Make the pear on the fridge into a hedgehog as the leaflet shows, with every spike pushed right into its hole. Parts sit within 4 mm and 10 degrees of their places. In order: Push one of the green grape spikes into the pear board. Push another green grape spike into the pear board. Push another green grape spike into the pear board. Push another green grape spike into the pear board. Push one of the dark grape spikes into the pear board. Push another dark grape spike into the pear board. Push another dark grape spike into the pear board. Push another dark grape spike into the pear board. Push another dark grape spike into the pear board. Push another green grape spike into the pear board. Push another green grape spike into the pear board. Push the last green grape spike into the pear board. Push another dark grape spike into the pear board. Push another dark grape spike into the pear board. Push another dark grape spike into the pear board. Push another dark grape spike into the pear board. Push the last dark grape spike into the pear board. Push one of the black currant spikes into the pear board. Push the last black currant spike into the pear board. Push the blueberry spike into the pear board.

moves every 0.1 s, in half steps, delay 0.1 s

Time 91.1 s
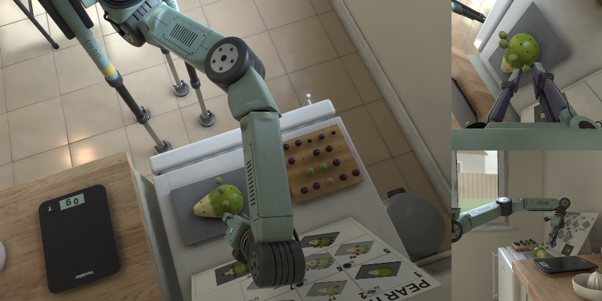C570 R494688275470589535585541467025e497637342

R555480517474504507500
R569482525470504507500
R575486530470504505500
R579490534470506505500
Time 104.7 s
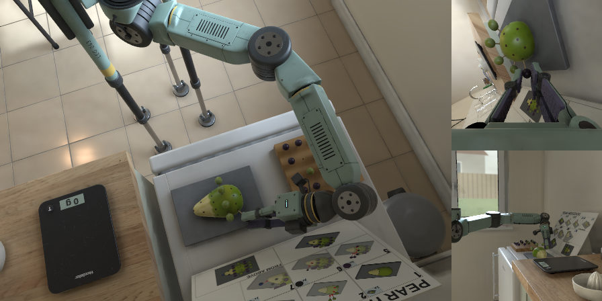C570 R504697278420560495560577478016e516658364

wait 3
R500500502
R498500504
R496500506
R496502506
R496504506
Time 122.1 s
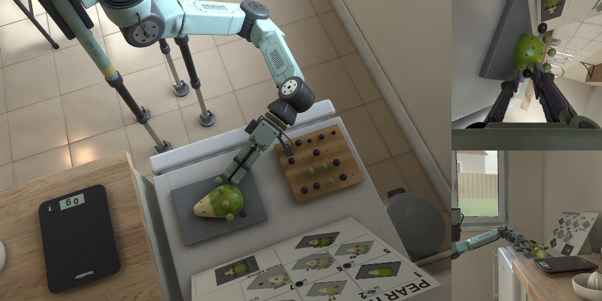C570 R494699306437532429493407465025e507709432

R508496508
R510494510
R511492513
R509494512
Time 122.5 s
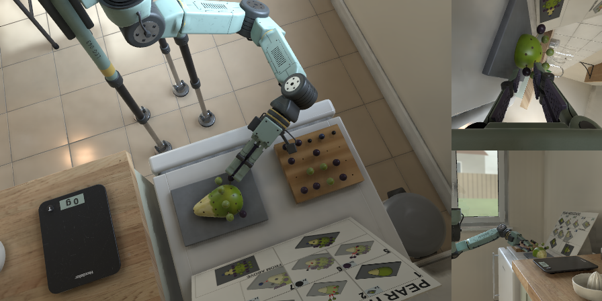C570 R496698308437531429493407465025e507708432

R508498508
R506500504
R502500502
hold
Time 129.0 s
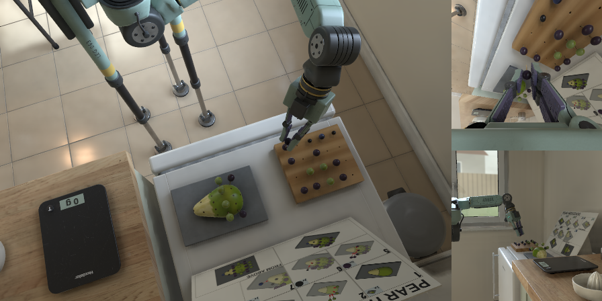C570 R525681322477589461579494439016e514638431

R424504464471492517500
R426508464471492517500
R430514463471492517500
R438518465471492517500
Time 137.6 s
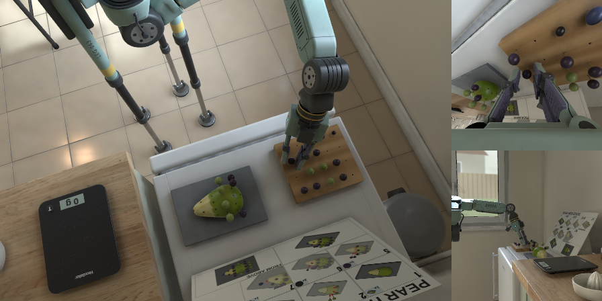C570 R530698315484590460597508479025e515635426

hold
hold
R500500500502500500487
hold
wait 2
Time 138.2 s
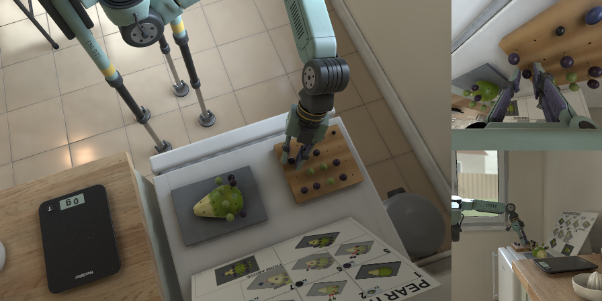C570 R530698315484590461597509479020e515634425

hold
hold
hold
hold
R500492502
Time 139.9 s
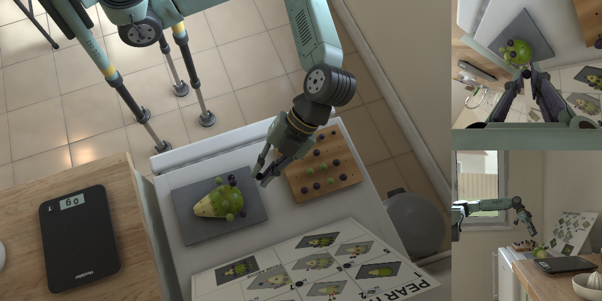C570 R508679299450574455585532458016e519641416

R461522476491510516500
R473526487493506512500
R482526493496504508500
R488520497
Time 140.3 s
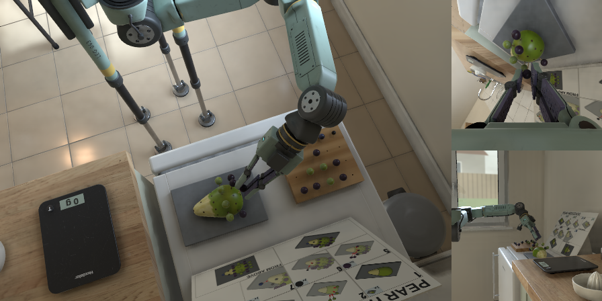C570 R501683294440566454579538451016e522650411

R490516498
hold
hold
hold
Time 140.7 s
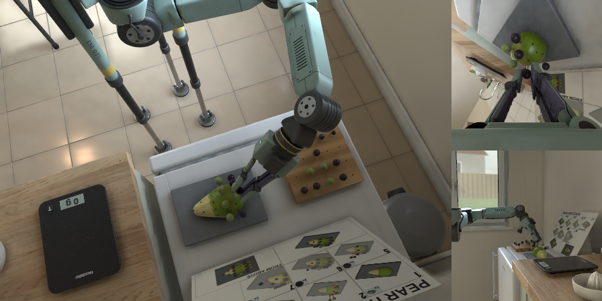C570 R499686294439565454578538450016e522653411

hold
R500500500
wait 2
R500502500
hold
R498502500
R496502500
R496502500
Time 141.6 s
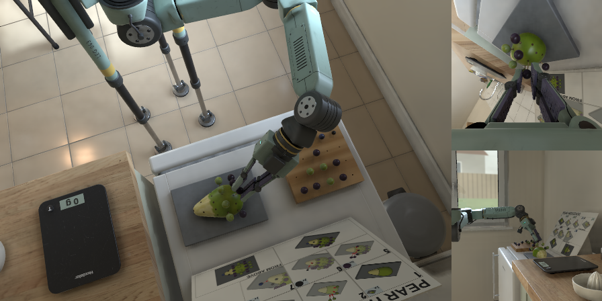C570 R499686294439565454578538451016e522653411

R496502500
R498504500
R498504500
R498504500
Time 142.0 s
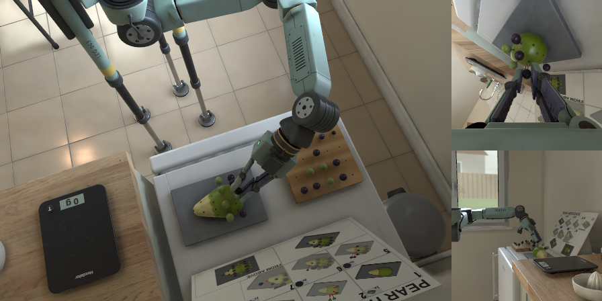C570 R498687294439565454578538451016e522653411

R496506500
R496506500502500500500
R496506498
R496508498
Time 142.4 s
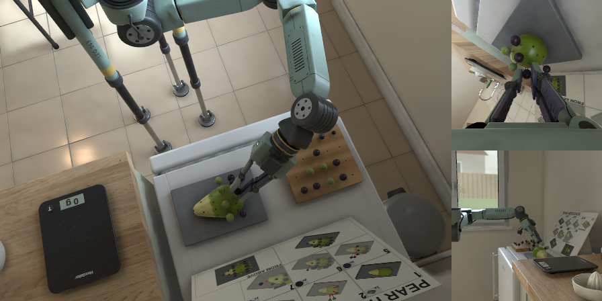C570 R498688294440565454578538451016e523653411

R496508498
R496508498
R494508498
R494510496
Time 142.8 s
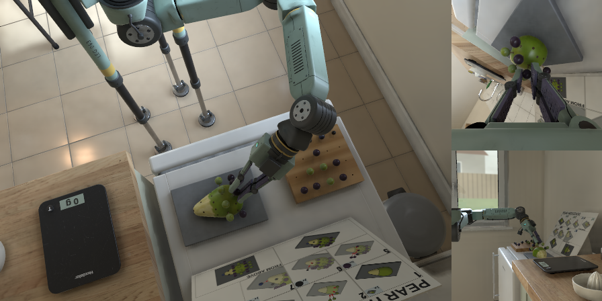C570 R497689294439565455578538451016e523654411

R492512496
R492512496
R494510498
R494510498502502500500
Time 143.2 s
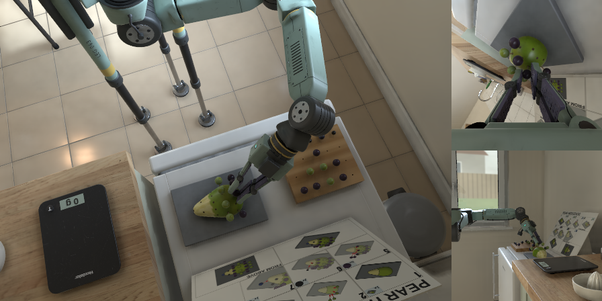C570 R497690293440565454578538451016e523654411

Re502512494
hold
hold
hold
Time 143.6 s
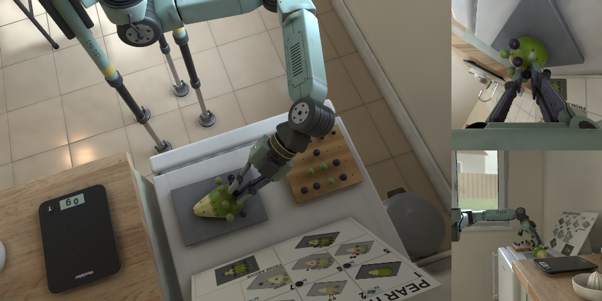C570 R496691293439566455578538451015e523655410

hold
R494508498
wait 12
R496506498
R498504498
R498502498
R500500498
hold
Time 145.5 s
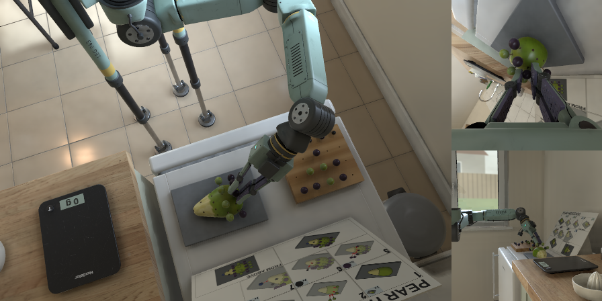C570 R496691293439566455578539451015e523655410

hold
hold
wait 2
R500500500498500500514
R500500500498500500505
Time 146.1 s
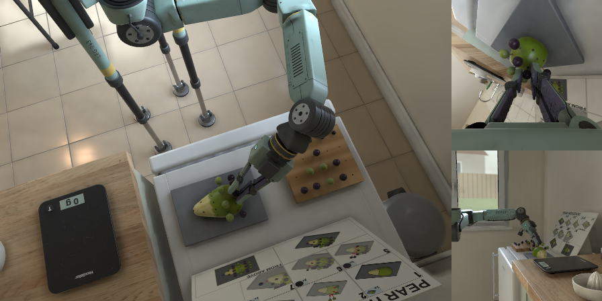C570 R496691293439566456578539451015e523655410

hold
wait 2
R502498500
R506494502
R508492506
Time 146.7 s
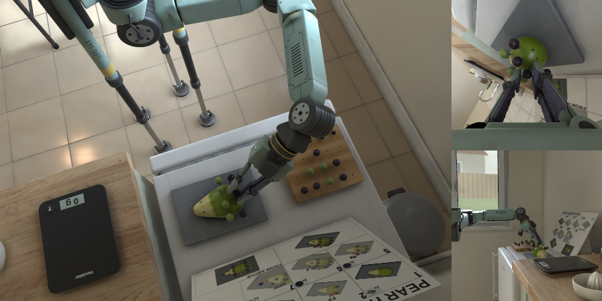C570 R497691293439565455578538450021e523655410

R512490509
R514488509
R512488509
R508492506
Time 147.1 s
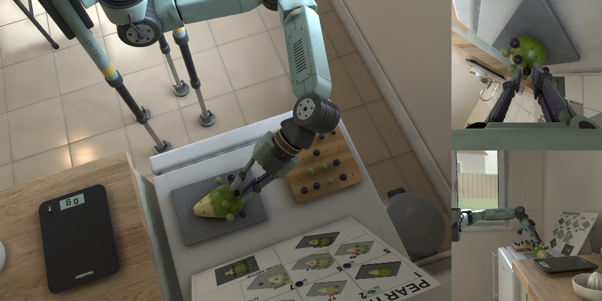C570 R499688295439565455578538450021e523655411

R506496504
hold
hold
hold
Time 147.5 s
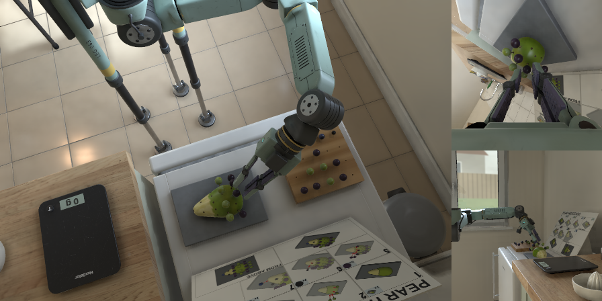C570 R500687296439565455578538450021e523654412

R504496502500498500504
R512490507500496498500
R523484515500494494500
R535482522498494490500
R551482530497490488500
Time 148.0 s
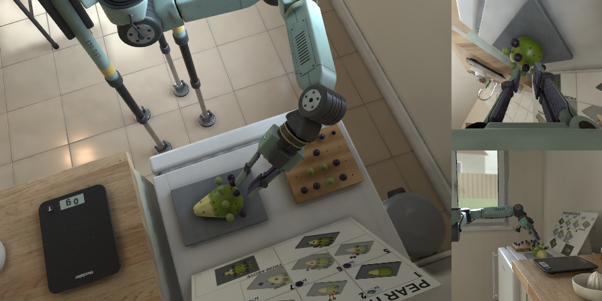C570 R503685297442567454580537452025e522652414

R562484535497488486500
R568492539497486484500
R574498542497486482500
R576506544499486482500
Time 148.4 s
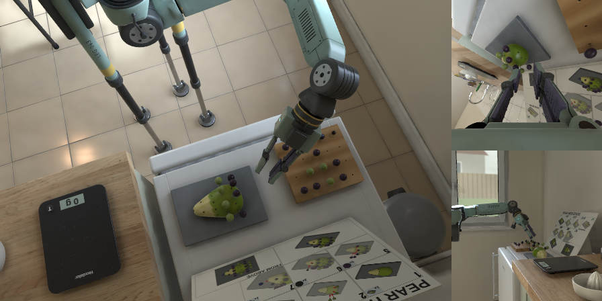C570 R515682305453571447587527459025e519648423

R578508544499486484500
R576512542497486484500
R576518540497486482500e488508537
R564526535497486482500
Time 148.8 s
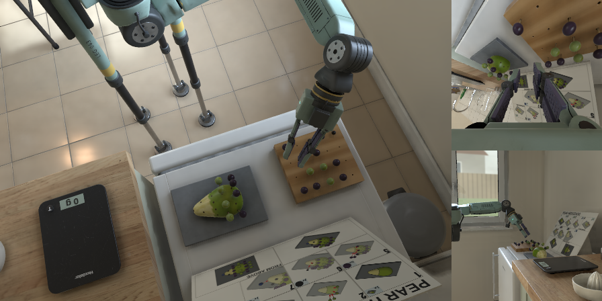C570 R532684314468575442594515468025e516647433

R557532529497486484500
R541536520499488488500
R527538513498490490500
R512536505
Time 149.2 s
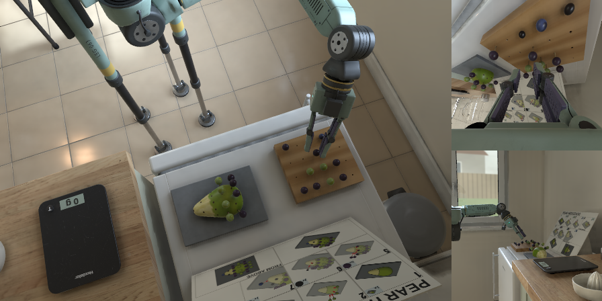C570 R545690320483576438597503477025e514649439

R506534502500498496500
R502526500
R500516500
hold
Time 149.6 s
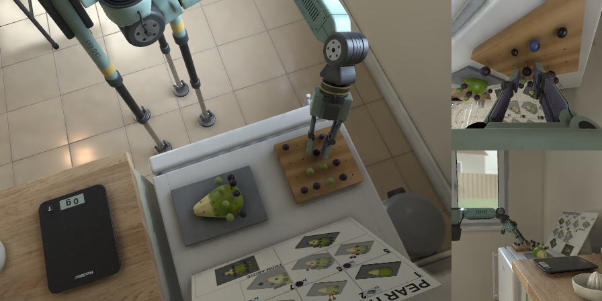C570 R546697321487577437598500479025e514651440

R500504500
hold
R500500500
hold
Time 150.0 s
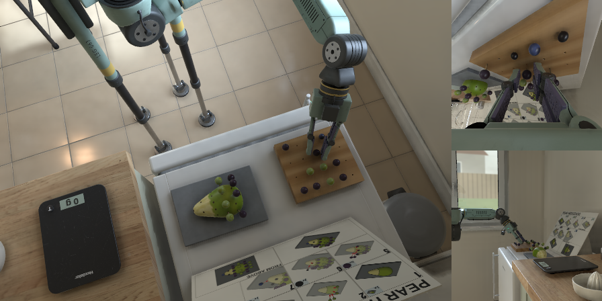C570 R546698321487577437598500479025e514652440

hold
hold
R500500500500500500487
hold
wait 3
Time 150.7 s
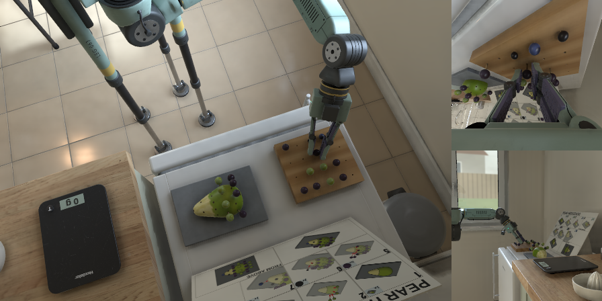C570 R546698321487577437598500479017e514652440

hold
hold
hold
R500492502
R500482502
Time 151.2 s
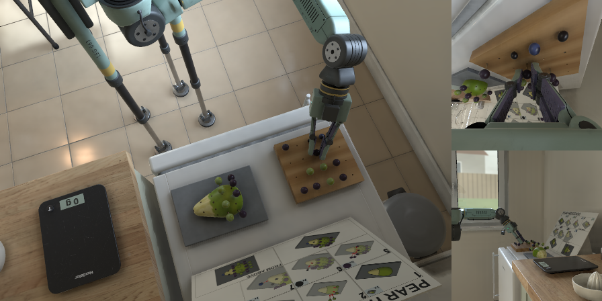C570 R546698321487577437598500480015e514652440

R500466502
R498454498502500502500
R487446485503502512500
R469448471507502522500
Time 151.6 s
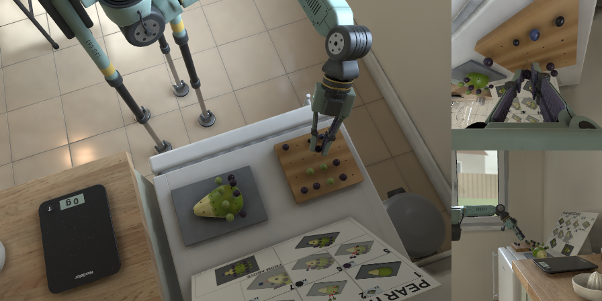C570 R546690321486577438598502479015e513648440

R454456454509502526500
R445466445509502526500
R439478439509502524500e517492439
R437484437509500524500
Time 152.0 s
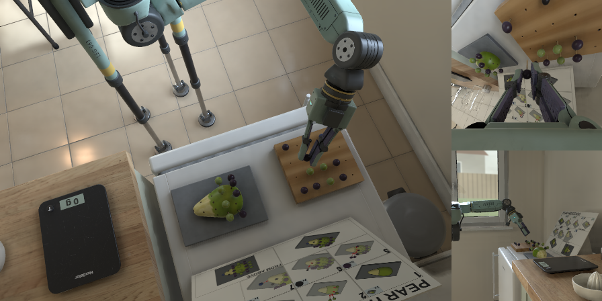C570 R536681311470576443595522479015e516643430

R437492437511500525500
R439500439511502523500
R435506435511502523500
R437510437511502523500
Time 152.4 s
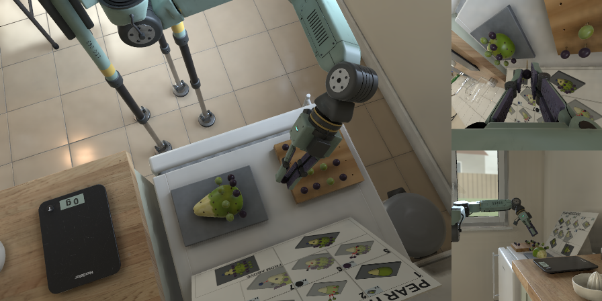C570 R522680297456574450590540480015e519642415

R439512443511502523500
R446514451511502521500
R454518464509500516500
R459520478509500514500
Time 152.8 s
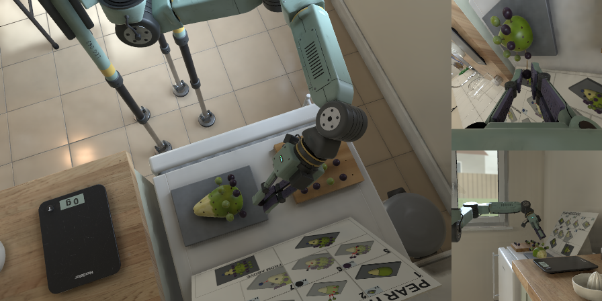C570 R509683285444570457582555483015e521644401

R468520491507502512500
R474522501506502510500
R482520505e500498504
R488514507
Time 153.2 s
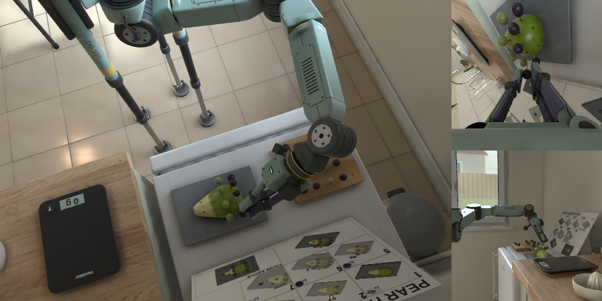C570 R502688284437567461577563486015e522647396

R494506506
hold
hold
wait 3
R502502502502500500500
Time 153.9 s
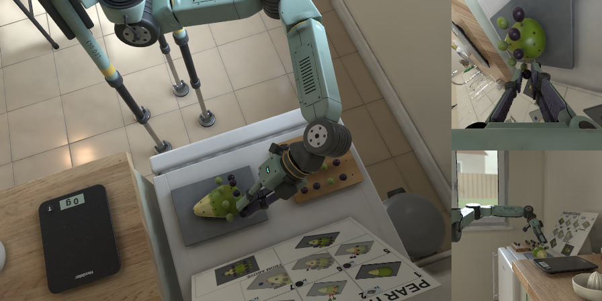C570 R501689284437567461577563486015e522646397

R502502504
R502504504502502502500
hold
hold
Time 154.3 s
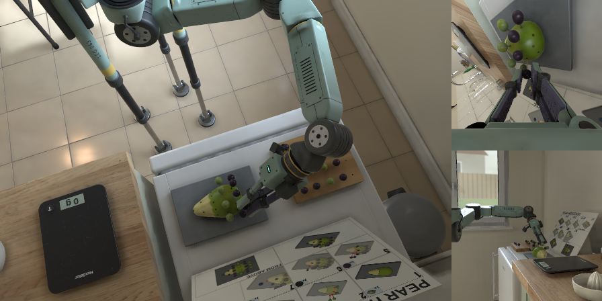C570 R502690285437567462576564486015e522646397

R500500500
hold
hold
R500500500502500500500
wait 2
R500502500
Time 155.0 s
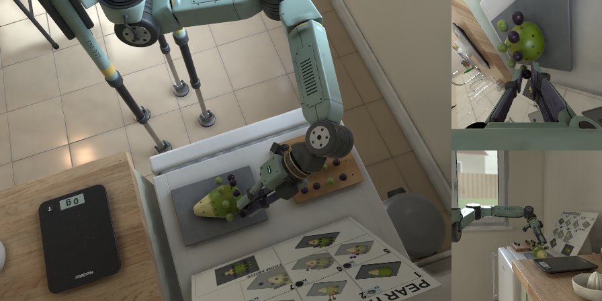C570 R502690285436568463576564487015e522646396

R498502502
R498502502
R498502502
R496504502
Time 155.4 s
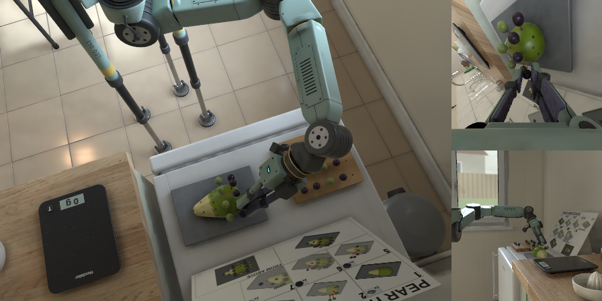C570 R501690285437568463576564486015e522646397

R496506502
R496506502
R496506500502502498500
R496508500
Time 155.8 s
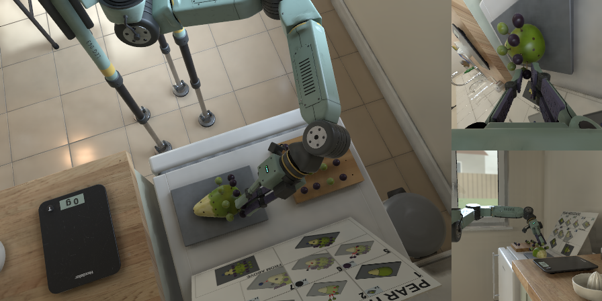C570 R501691286436568463576564486015e522646397

R496508502
R496510504
R496510504500500500500
R494510504
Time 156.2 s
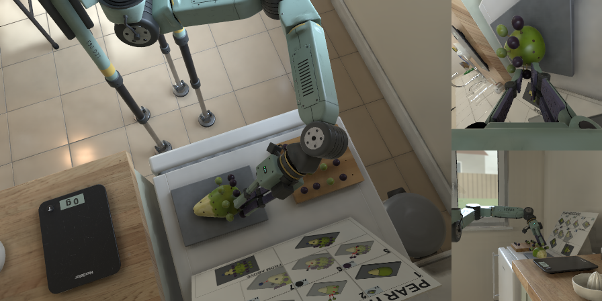C570 R500692286437568463576563486015e522646397

R494508502
R494508502
hold
R494508502
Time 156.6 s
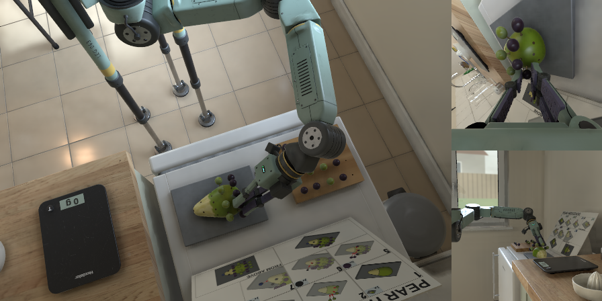C570 R499693286437568463576563486015e522647398

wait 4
R496506502
R498504502
R500502500
R500500500
hold
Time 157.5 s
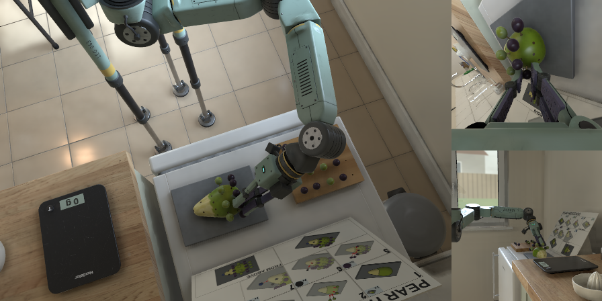C570 R499693286437568464576563486015e522647398

R500500500
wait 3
R500500500500500500514
R500500500500500500504
hold
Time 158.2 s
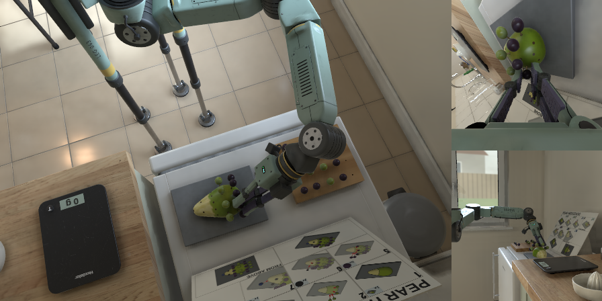C570 R499693286437568464576563486018e522646397

hold
R502498500
R504496500
R506494500
R508492502
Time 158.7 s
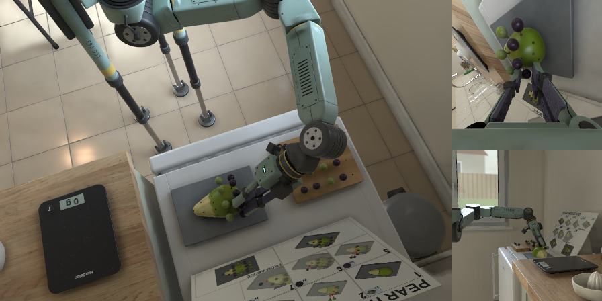C570 R500692286437568464576563486019e522646397

R510488506
R512486509
R512488507
R508492502
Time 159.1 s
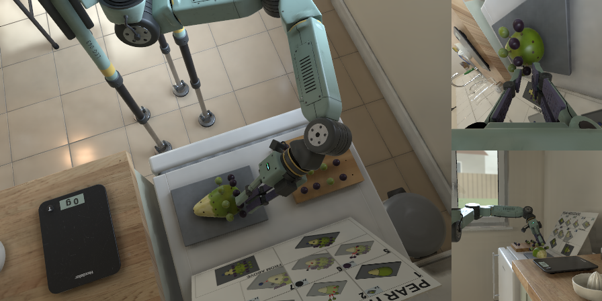C570 R502690288437568464576563486019e522645398

hold
hold
R500500500
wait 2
R504496502498502498505
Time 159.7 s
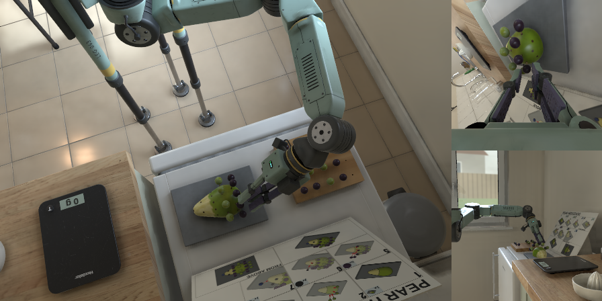C570 R503689288437568464576563486020e522645398

R510492506496506496500
R520486511492514490500
R527482513491520486500
R529484515489524483500
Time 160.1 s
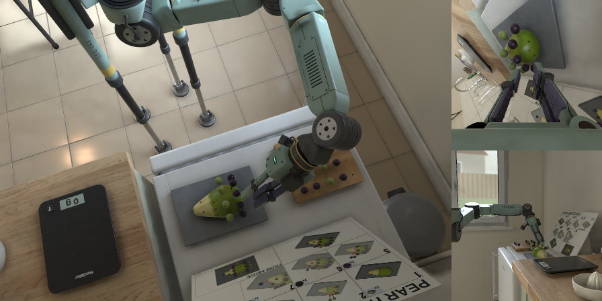C570 R506687290438570465578558478025e521645399

R531486515487526483500
R533490516487528483500
R535494516489528483500
R539494518489528483500
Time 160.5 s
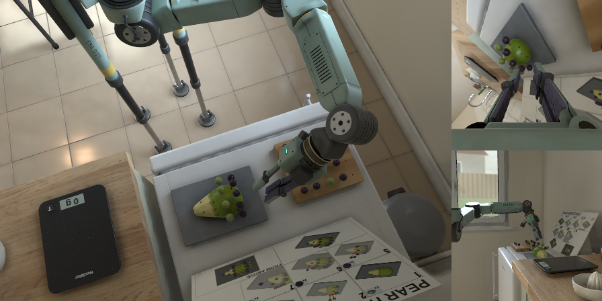C570 R513684293441575471578545458025e521644397

R539494518489528483500
R537496518489528483500
R533500518489528483500
R535500518489530485500
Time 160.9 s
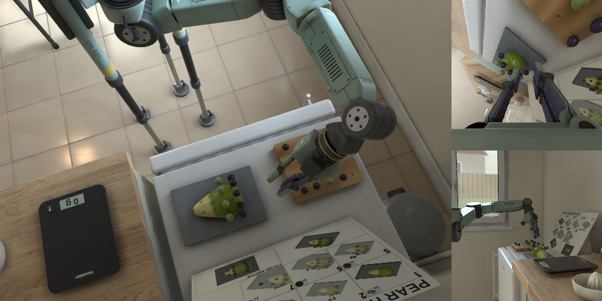C570 R521683297444580476572532438025e521644395

R537502518491530486500
R537506518491528486500
R537506516491530486500
R537508516491532486500
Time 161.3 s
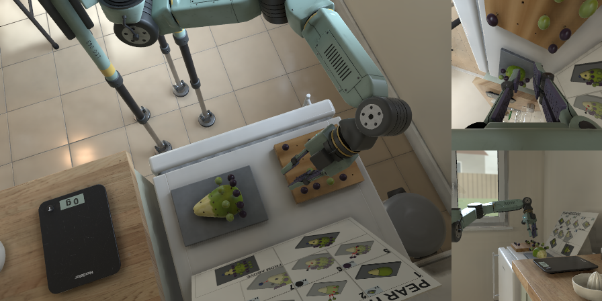C570 R529684301448584482559519422024e521645393

R535512516491532488500
R535514516493530488500
R533514514493530488500
R529518511492530490500
